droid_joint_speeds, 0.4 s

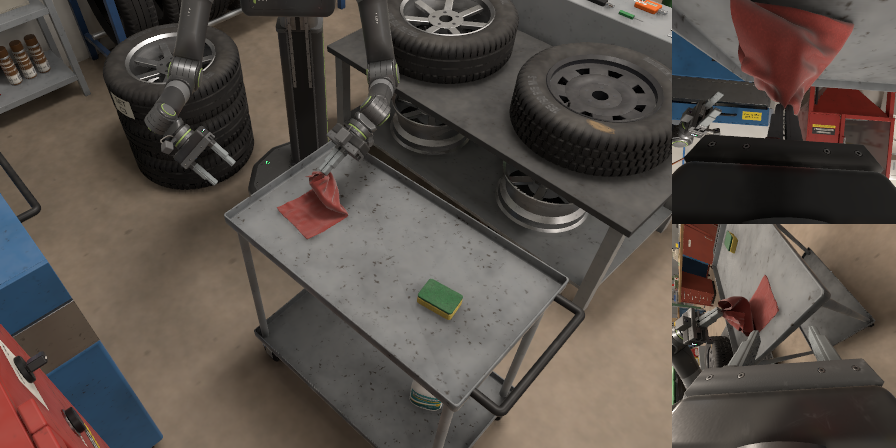R joints 32 14 74 61 -80 -2, 642 -137 901, 29 73 -62, 26 -68 -68, 70. L joints 20 12 90 53 -61 137, 638 148 914, 62 -62 -47, 71 71 0, 2. Torso joints 747. Camera 1772 280 2001, -65 -6 -76, -6 100 -3

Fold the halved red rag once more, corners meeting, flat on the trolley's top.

[0.00, 0.00, 0.01, 0.00, 0.00, 0.00, 0.36, 0.04, -0.06, -0.12, -0.02, 0.06, -0.07, 0.99, 0.000]
